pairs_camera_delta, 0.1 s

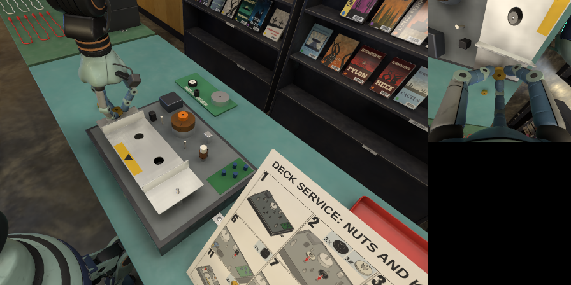R -240 -82 558, -6 66 74, -87 34 -37, 20, tips 0 -18 146, 15 8 146, -15 9 146. Base. Camera 1295, 6 -66 -75

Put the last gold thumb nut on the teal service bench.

position x=+1 y=-7 z=-6 grip=-15 thumb thumb_x=+0 thumb_y=+10 thumb_z=-5 index index_x=-9 index_y=-8 index_z=-5 middle middle_x=+9 middle_y=-8 middle_z=-5
